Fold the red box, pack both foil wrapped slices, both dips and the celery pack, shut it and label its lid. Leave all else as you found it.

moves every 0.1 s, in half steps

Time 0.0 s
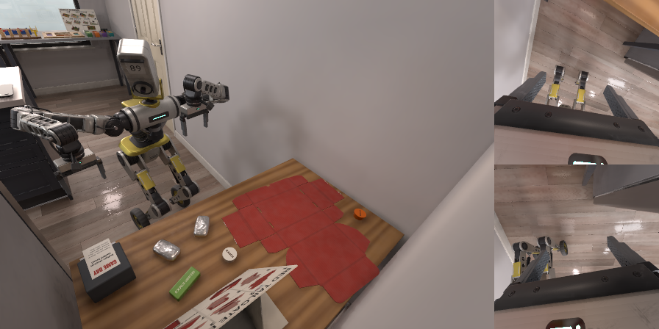C538 R363656407500600500436500423110e303612444 L452633482500600500436500423110e474611543

hold
R500498500 L500498500
R500490500e500490500 L500490500e500490500
R500480500e500480500 L500480500e500480500
R500472500e500472500 L500472500e500472500
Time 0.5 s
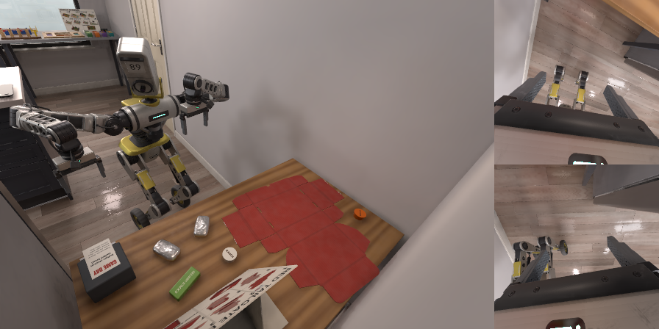C538 R363653407500600500436500423110e303610444 L452631482500600500436500423110e474608543

R500466500e500466500 L500466500e500466500
R500458500e500460500 L500458500e498458500
R500450500e502454502 L500450500e496454499
R500454500e502456502 L500454500e498458498
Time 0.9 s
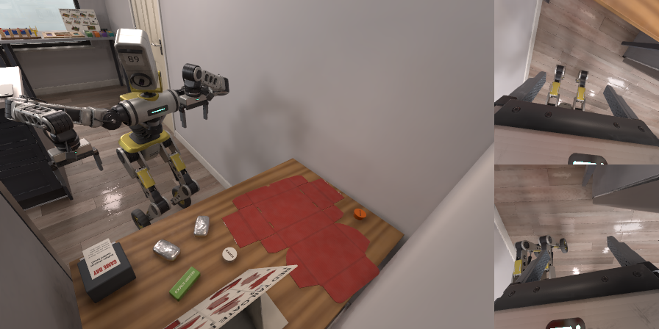C538 R363644407500600500436500423110e303601444 L452621482500600500436500423110e474599543

R500462500e500462500 L500462500e500462500
R500464500e500464500 L500464500e500464500
R500464500e500464500 L500464500e500464500
R500464500e500464500 L500464500e502464500
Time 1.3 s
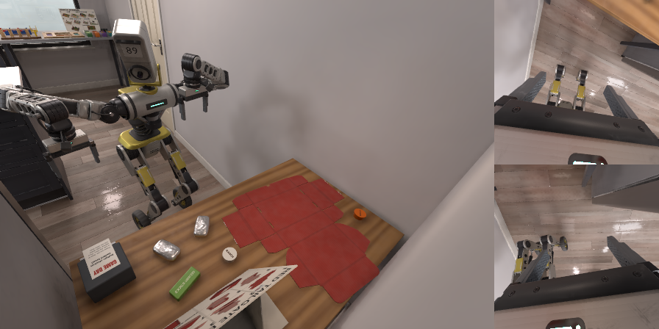C538 R363635407500600500436500423110e303592444 L452613482500600500436500423110e474591543

R500462500e500462500 L500462500e500462500
R500462500e500462500 L500462500e500462500
R500464500e500462500 L500464500e500462500
R500464500e500464498 L500464500e502464500
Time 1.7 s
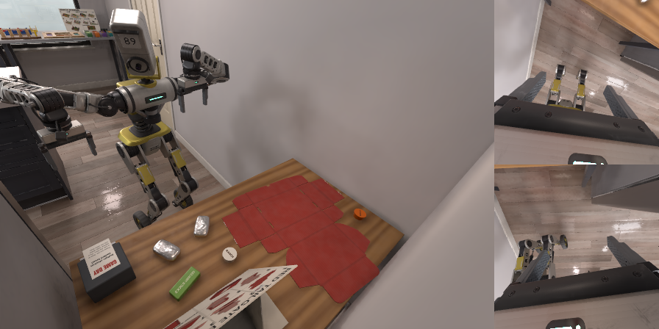C538 R363627407500600500436500423110e303584444 L452604482500600500436500423110e474582543

R500460500e500462500 L500460500e500460500
R500460500e500460500 L500462500e500460500
R500460500e500460500 L500460500e500460500
R500462500e500460500 L500462500e500460500
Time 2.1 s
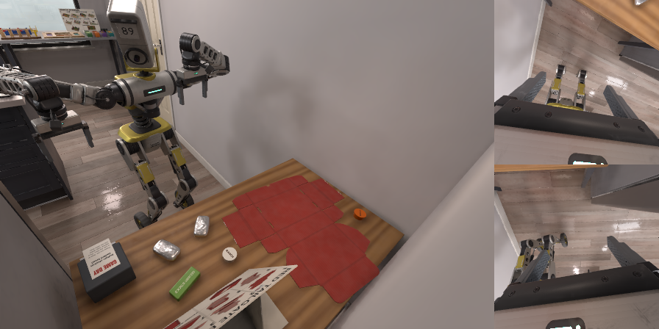C538 R363618407500600500436500423110e303575444 L452595482500600500436500423110e474573543

R500462500e500460500 L500460500e500460500
R500460500e500460500 L500460500e500460500
R500460500e500460500 L500460500e500460500
R500462500e500462500 L500462500e500462500
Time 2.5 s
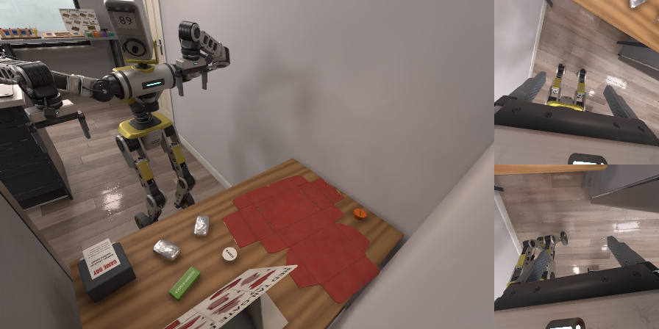C538 R363609407500600500436500423110e303566444 L452587482500600500436500423110e474564543

R500462500e500462500 L500462500e500464500
R500462500e500462500 L500462500e500462500
R500460500e500462500 L500462500e500460500
R500462500e500462500 L500462500e500462500
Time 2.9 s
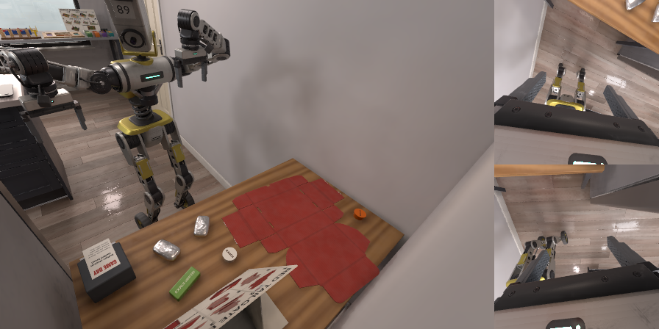C538 R363600407500600500436500423110e303558444 L452578482500600500436500423110e474556543

R500464500e500462500 L500462500e500462500
R500466500e500464498 L500466500e502464500
R500474500e497468496 L500474500e506468501
R500484500e498478498 L500484500e504478501
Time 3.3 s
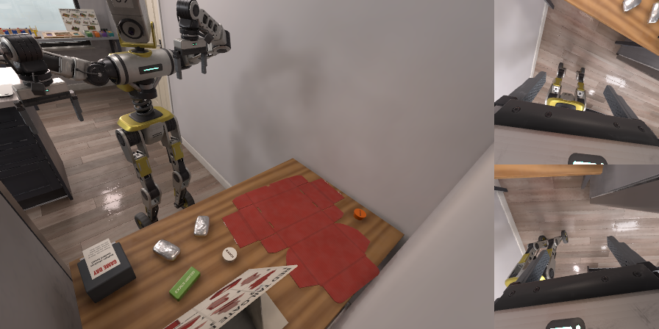C538 R363593407500600500436500423110e303550444 L452571483500600500436500423110e474548543

R500492500 L500492500
hold
hold
hold
hold
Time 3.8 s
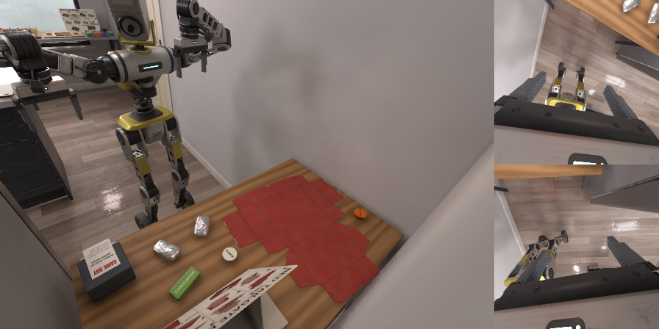C538 R363592407500600500436500423110e303549444 L452570483500600500436500423110e474547543

R510506510500498500500
R518512519500496500500
R513508514
R503502506
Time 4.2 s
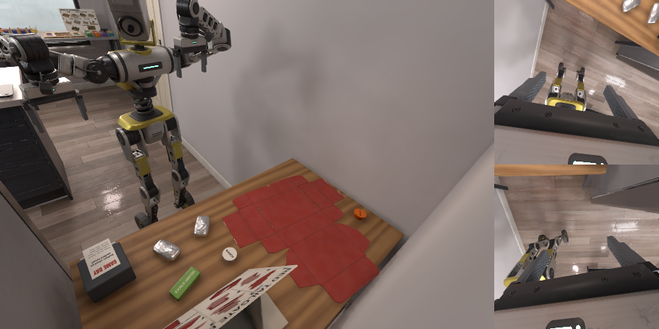C538 R366594409500600500437500422110e303548444 L452570483500600500436500423110e474547543

hold
R500500500
B501500499
B507500490
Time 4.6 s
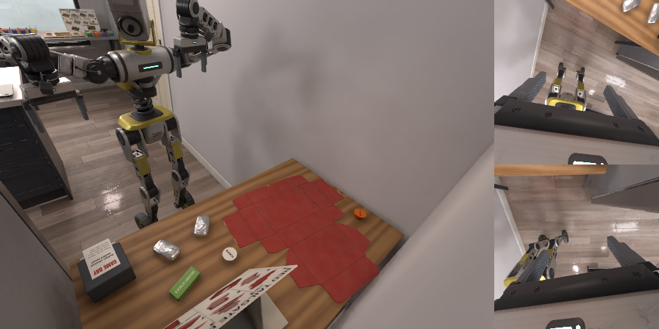C538 R365594409500600500437500423110e303549444 L452569482500600500435500424110e474547543

B518500473
L501502496 B529499455
R499502496 B537498444
B540498441
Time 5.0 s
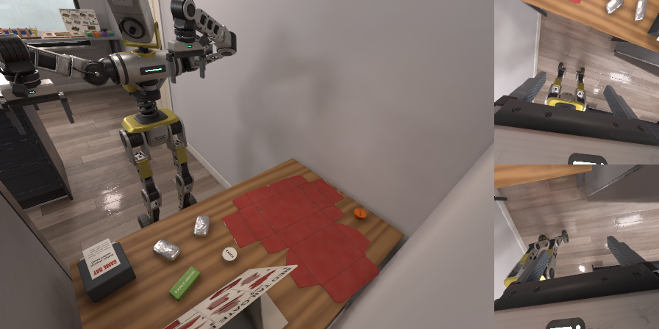C538 R356594402500600500426500432110e299549445 L452570462500600500425500434110e482547522

L498500498 B537498445
B529499456
L498498502 B518499473
R500498502 B508499490
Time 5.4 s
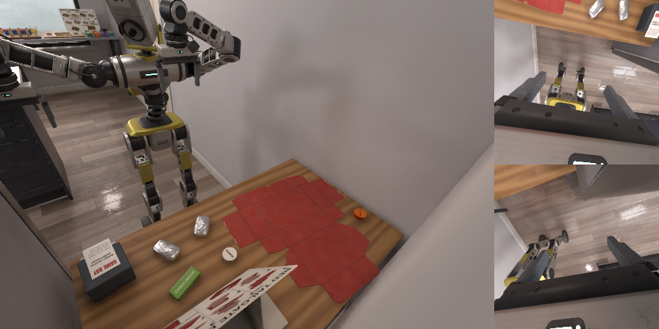C538 R347594397500600500419500441110e295549447 L449570445500600500418500443110e487547498

L501498506 B512500500
B526500502
B540500500
B546500500
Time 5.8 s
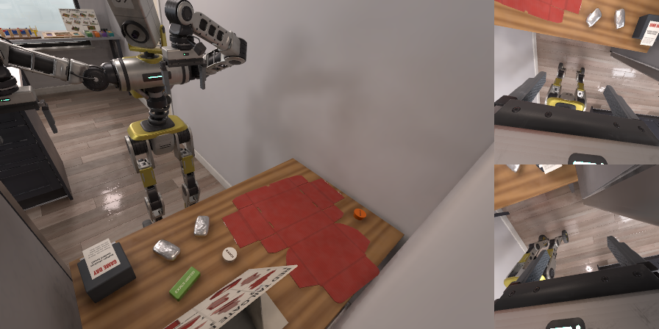C538 R355594387500600500419500441110e302549438 L457570435500600500418500443110e493547490

R502502498 B542500500
B529500500
L497496505 B513500500
B509500507
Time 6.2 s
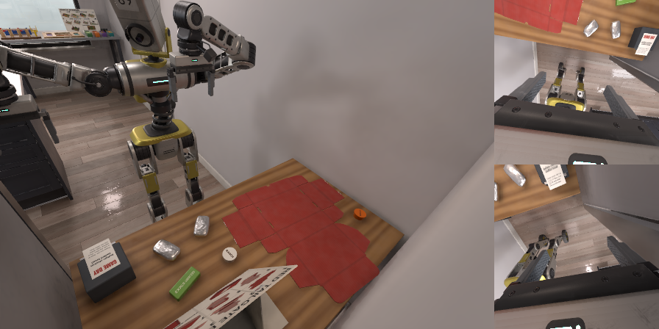C538 R362594377500600500419500441110e310549427 L464570426500600500418500442110e501547479

B519501520
B535501534
R511504492 L511506492 B548502544
R507502495500498502500 B555502550
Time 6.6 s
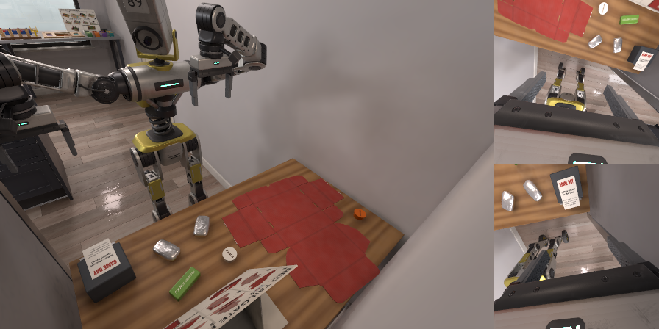C538 R387594360500600500427500432110e326549408 L483570420500600500425500434110e512547477

B555502550
B551502546
B542502539
R498500500 B529501528
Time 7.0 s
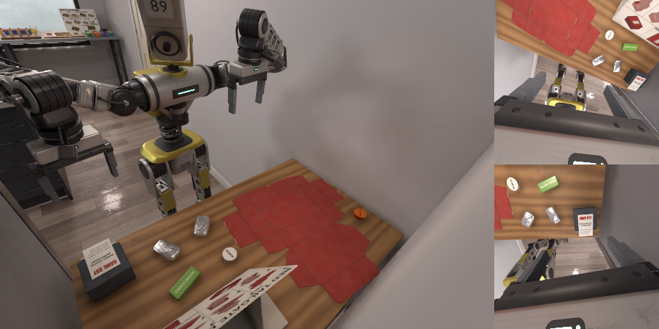C538 R421594343499600500437499422110e356548380 L508570415500600500435500424110e529547476

B513501513
R492498503 L492496503
hold
hold
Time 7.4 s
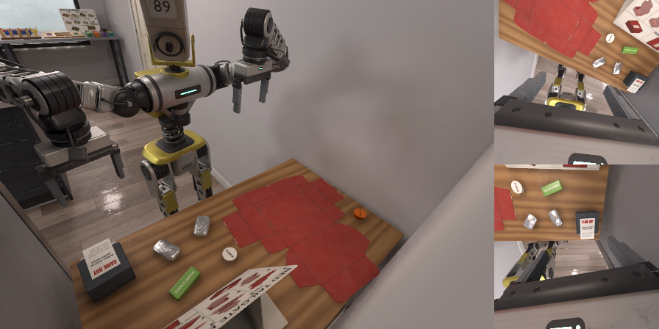C538 R423594343500600500438499422110e361548377 L509569416500600500436500423110e532547476

hold
hold
hold
R495542519509498502500 L500510490490494520500e516504521
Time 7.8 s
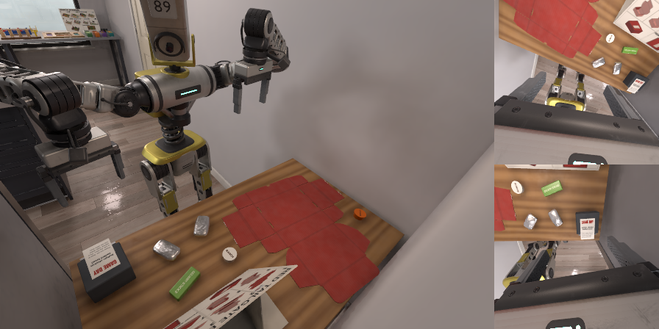C538 R423595343499600500438500422110e360548377 L509570415498600499436498423110e532547476

R495584540515496503500 L505520481481486542500e532512543
R497600549519492505500 L511522484483482550500e539528546
R498598555519490505496 L510522490485480550500e542550539
R501598561519488503500 L506520489485478552500
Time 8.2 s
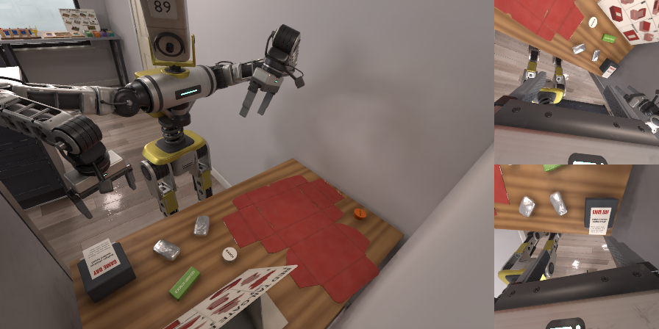C538 R422617354496599514443509419106e358558374 L511575412463591483455466418110e540553485

R506594568520484500496 L506516487485476554497
R514590575520482498500 L505514485485476554500
R519586582520480496500 L506512487485474554500
R522580587520478496500 L504508489490474555500
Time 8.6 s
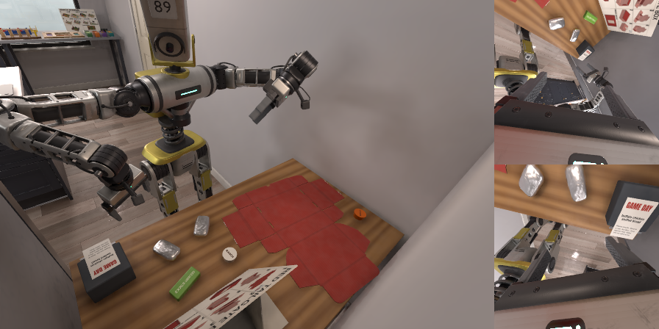C538 R426637372494596529456523413104e359569370 L512578409435567464490445417107e547569493

R525572589517476495497 L504506489492474556500
R529566588517474491500 L502504489492474558500
R534560587514472489500 L503500493494474558497
R538554586512470488500 L503496495499474559500
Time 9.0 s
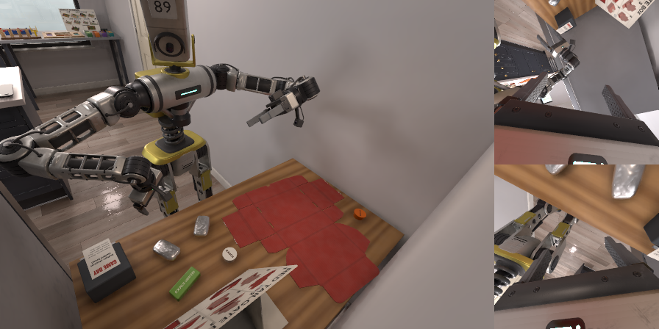C538 R433652392493592539476536410101e363595368 L512578407421532447532447421104e550584502

R542548586510470486496 L503494495499476561500e498558543
R546544583507470484500 L505492495501476563500
R549540580505472483500 L506490497503478562500
R551536578503472481500 L508490499506480564500
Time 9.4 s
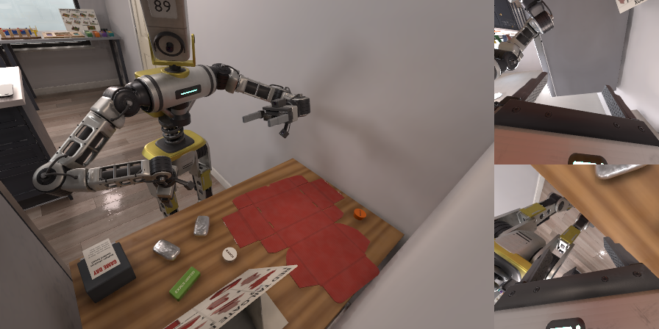C538 R443661410495591542502542409097e374617372 L513576406426495433565473429104e548597511

R555530575502472479496 L510490498506480566497
R558526573500476480500 L514492497508482568507
R561522568496478478500 L518494499511482569500
R565520565494478477500 L522496500513484571500
